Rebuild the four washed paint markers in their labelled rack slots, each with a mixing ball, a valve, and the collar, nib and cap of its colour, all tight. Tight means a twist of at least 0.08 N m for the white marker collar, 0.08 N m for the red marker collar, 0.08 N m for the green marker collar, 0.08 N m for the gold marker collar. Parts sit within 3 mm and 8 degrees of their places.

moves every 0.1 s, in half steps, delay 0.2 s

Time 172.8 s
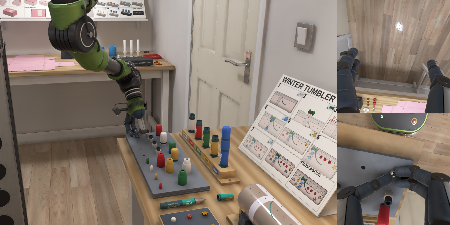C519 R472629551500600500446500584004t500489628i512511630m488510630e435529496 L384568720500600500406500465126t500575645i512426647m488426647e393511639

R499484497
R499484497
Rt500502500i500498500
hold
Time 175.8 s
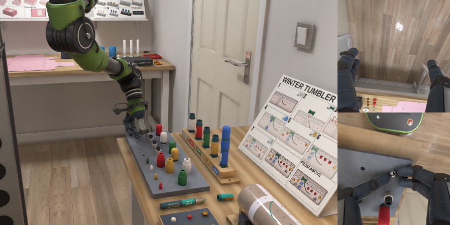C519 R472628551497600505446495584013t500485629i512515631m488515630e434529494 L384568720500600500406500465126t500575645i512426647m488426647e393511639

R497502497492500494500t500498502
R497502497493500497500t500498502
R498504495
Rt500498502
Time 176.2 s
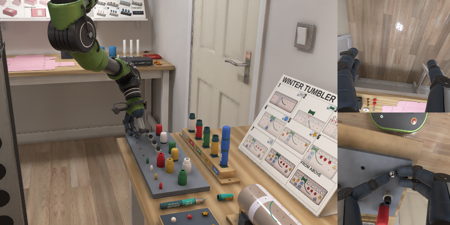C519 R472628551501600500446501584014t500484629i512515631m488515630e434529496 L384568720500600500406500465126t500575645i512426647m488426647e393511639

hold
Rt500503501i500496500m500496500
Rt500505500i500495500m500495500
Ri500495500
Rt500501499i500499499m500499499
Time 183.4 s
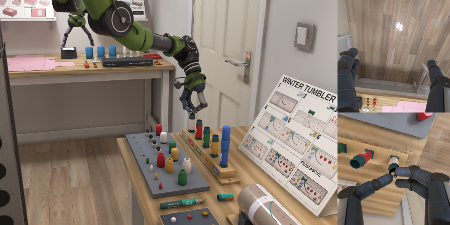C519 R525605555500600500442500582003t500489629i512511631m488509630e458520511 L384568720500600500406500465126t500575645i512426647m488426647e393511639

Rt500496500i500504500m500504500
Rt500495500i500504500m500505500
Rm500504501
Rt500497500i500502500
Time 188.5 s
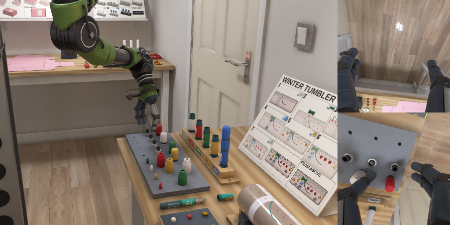C519 R484616553500600500444500583063t500459646i512539647m488540647e436529496 L384568720500600500406500465126t500575645i512426647m488426647e393511639

R500520500t500512500i500488500m500488500
R499518497t500512500i500489500m500488500
Rt500503499i500497499m500497499
Rt500503500i500497500m500497500
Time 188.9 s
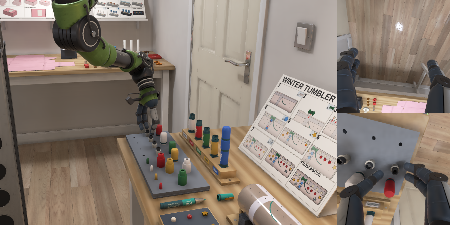C519 R484620553500600500444500583035t500473646i512525647m488526647e437528498 L384568720500600500406500465126t500575645i512426647m488426647e393511639

Rt500502500m500498500
Rt500506498i500496499m500495499
Rt500501500i500499500m500499500
Rt500503499i500497499m500497499
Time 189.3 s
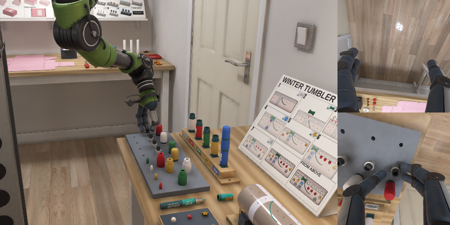C519 R484621553500600500444500583026t500478645i512521647m488522647e437528498 L384568720500600500406500465126t500575645i512426647m488426647e393511639

Rt500502501i500497501m500496501
Rt500503501
Rt500503501i500497501m500496501
Rt500504500i500495500m500495500
Rt500505500i500494500m500494500
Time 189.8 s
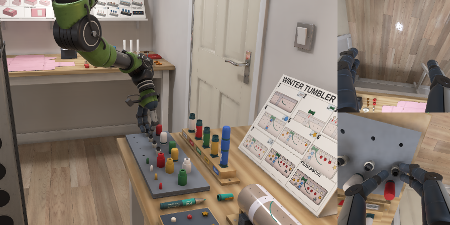C519 R484621553500600500444500583018t500482645i512517647m488517647e437528498 L384568720500600500406500465126t500575645i512426647m488426647e393511639

Rt500505500i500494500m500494500
Rt500505500i500495500m500494500
Rt500505500i500494500m500494500
Rt500501500i500494500m500494500
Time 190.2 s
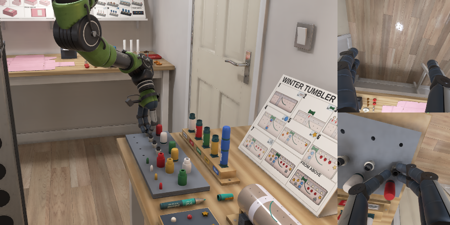C519 R484621553500600500444500583008t500487645i512512647m488512647e437528498 L384568720500600500406500465126t500575645i512426647m488426647e393511639

Rt500502499i500498499m500497499
Rt500508496i500494497m500493497
Rt500515493i500490495m500490495
Rt500517492i500487494m500487494
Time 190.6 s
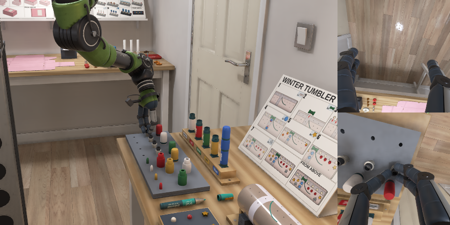C519 R484621553500600500444500583004t500488646i512509648m488509648e437528498 L384568720500600500406500465126t500575645i512426647m488426647e393511639

R499500497
Ri500485493m500486493
hold
Rt500513494
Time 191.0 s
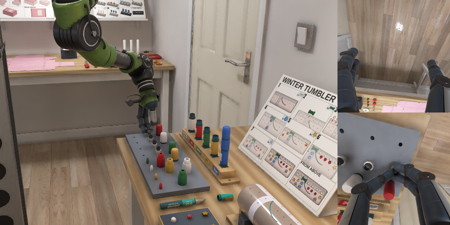C519 R484621553500600500444500583001t500491644i512510647m488509647e437528498 L384568720500600500406500465126t500575645i512426647m488426647e393511639

hold
R501500494506502502500
R501498494510502507500
R501498492515500511500
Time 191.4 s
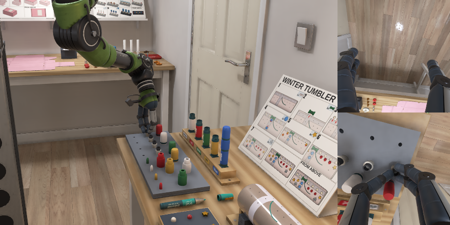C519 R484621553500600500444500583001t500492644i512510647m488508647e437528498 L384568720500600500406500465126t500575645i512426647m488426647e393511639

R501496492517500512500
R501492494
R500486496
R501480498502500501500 L499498497
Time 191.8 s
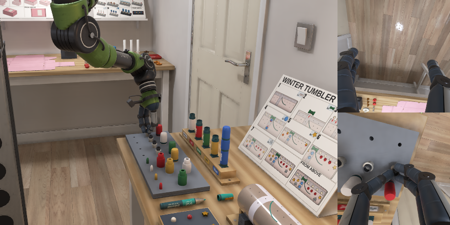C519 R484621553495600508445490583000t500492644i512510647m488508647e437529494 L384568720500600500406500465126t500575645i512426647m488426647e393511639

R499478497
R499476497
R497476497
R498478499
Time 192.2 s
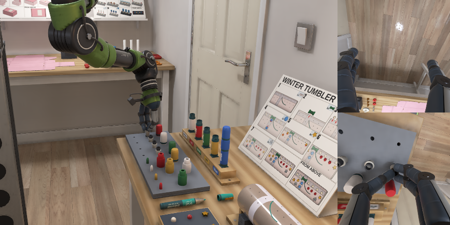C519 R484618552493599511445487583000t500493644i512508647m488507647e436529492 L384568720500600500406500465126t500575645i512426647m488426647e393511639

R498482499
R500488500t500510496i500486493
hold
hold
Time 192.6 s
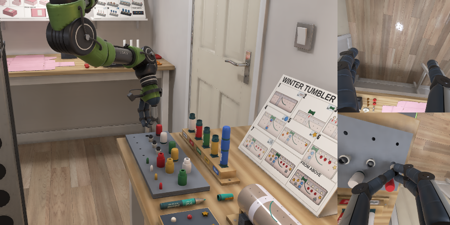C519 R484615552493599511445487583000t500493644i512508647m488507647e435530491 L384568720500600500406500465126t500575645i512426647m488426647e393511639

R499498497
hold
R499496497
R499490497
R501480498
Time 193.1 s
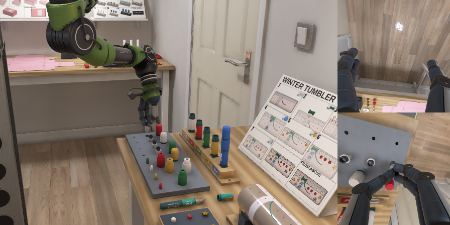C519 R484614552493599511445487583000t500493644i512508647m488507647e435530491 L384568720500600500406500465126t500575645i512426647m488426647e393511639

R501468498
R499458497
R502448496
R509444495500498500500
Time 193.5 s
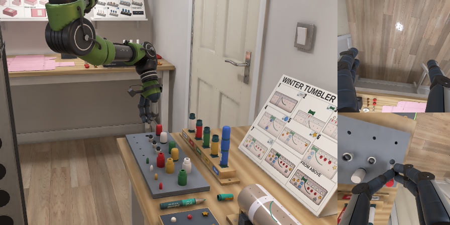C519 R484610553493599511445487583000t500493644i512508647m488507647e434530490 L384568720500600500406500465126t500575645i512426647m488426647e393511639

R524444495
R538446499
R553454503500498500500i500485492m500486493
R561462504498498499500
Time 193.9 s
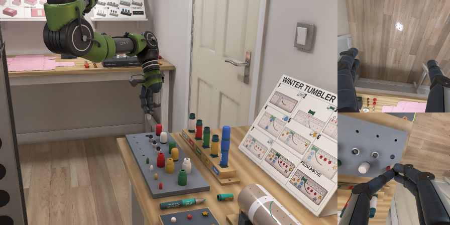C519 R486601552493599511445487582000t500493644i512508647m488507647e434530489 L384568720500600500406500465126t500575645i512426647m488426647e393511639

R568468503
R574472501
R576478500499498497500
R576484500
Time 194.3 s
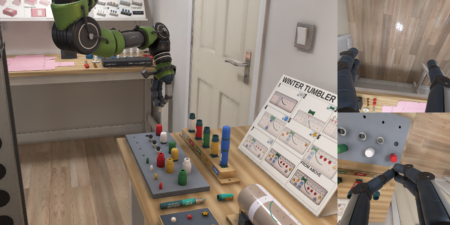C519 R497594553493599510444488582000t500493644i512508647m488507647e438529493 L384568720500600500406500465126t500575645i512426647m488426647e393511639

R574490501
R571494502500498500500
R567498500
R560500502
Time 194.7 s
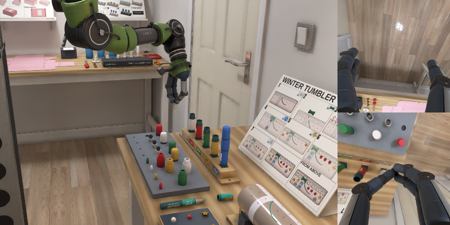C519 R511592554493599509443488581000t500493644i512508647m488507647e445527498 L384568720500600500406500465126t500575645i512426647m488426647e393511639

R555504499
R546508500
R533514499t500509497
R519518497
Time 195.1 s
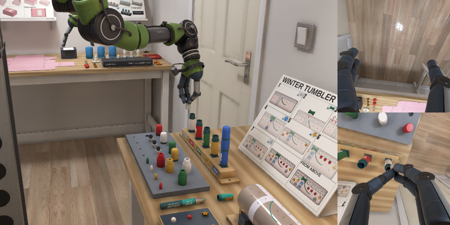C519 R521593554493599509443488581000t500493644i512508647m488507647e452524503 L384568720500600500406500465126t500575645i512426647m488426647e393511639

R508514497
hold
R499500497501500498500
hold
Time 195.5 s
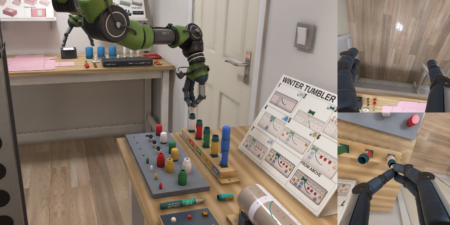C519 R525595554493599509443488581000t500493644i512508647m488507647e456522505 L384568720500600500406500465126t500575645i512426647m488426647e393511639

hold
R499502497498500499500
R499504497496500498500
R497506497495500496500
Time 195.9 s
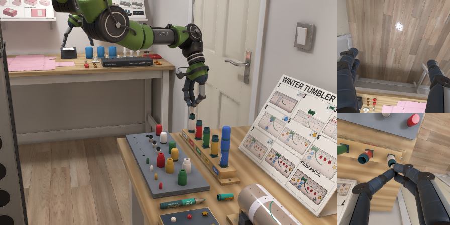C519 R525595554494599509443489581000t500493644i512508647m488507647e456522505 L384568720500600500406500465126t500575645i512426647m488426647e393511639

R497506497495500496500
hold
hold
hold
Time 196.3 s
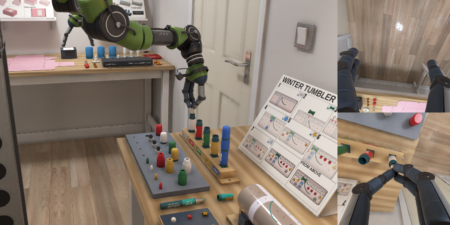C519 R525597554495600507442492581000t500493644i512508647m488507647e456522506 L384568720500600500406500465126t500575645i512426647m488426647e393511639

R499502497
R499504497
R499506497
R498506499
hold
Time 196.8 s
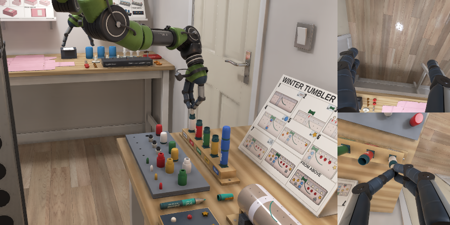C519 R525597554495600506442492581000t500493644i512508647m488507647e456522506 L384568720500600500406500465126t500575645i512426647m488426647e393511639

hold
hold
hold
hold
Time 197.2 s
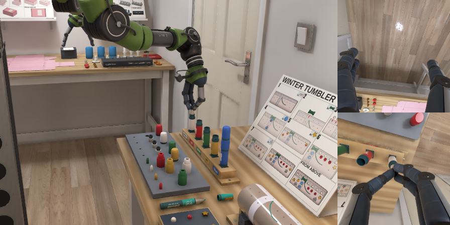C519 R525598554496600506442492581000t500493644i512508647m488507647e456522506 L384568720500600500406500465126t500575645i512426647m488426647e393511639

hold
hold
R500502496
R500506496
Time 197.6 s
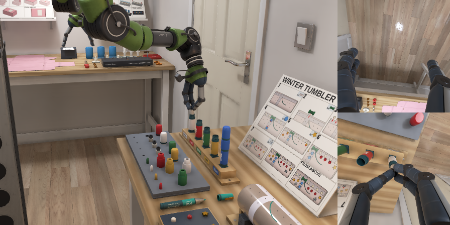C519 R525598554495600506442492581000t500493644i512508647m488507647e456522506 L384568720500600500406500465126t500575645i512426647m488426647e393511639

R500508496
R500510496
R500510496
R500508496
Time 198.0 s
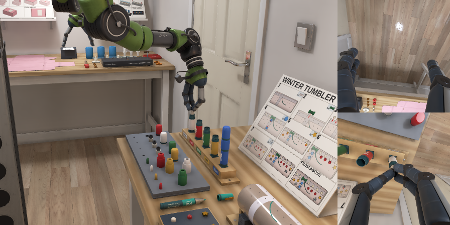C519 R525599554495600506442492581000t500493644i512508647m488507647e456522506 L384568720500600500406500465126t500575645i512426647m488426647e393511639

hold
hold
hold
R499502497
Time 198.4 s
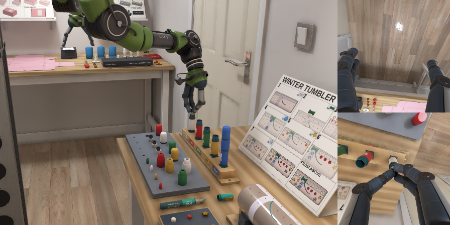C519 R525601554495600506442492581000t500493644i512508647m488507647e457522507 L384568720500600500406500465126t500575645i512426647m488426647e393511639

R498504499
R500506500
R500508500
R498508499
Rt500508497i500484492
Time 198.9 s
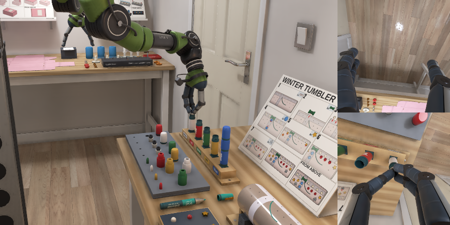C519 R525602554495600506442492581000t500493644i512508647m488507647e457521507 L384568720500600500406500465126t500575645i512426647m488426647e393511639

R497506497
hold
hold
hold
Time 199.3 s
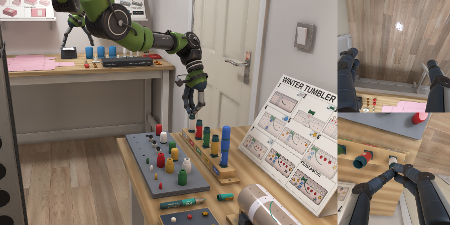C519 R525602554496600506442492581000t500493644i512508647m488507647e457521507 L384568720500600500406500465126t500575645i512426647m488426647e393511639

hold
hold
hold
hold
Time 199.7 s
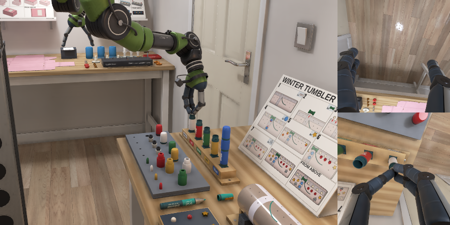C519 R525602554496600506442492581000t500493644i512508647m488507647e457521507 L384568720500600500406500465126t500575645i512426647m488426647e393511639

hold
hold
hold
hold
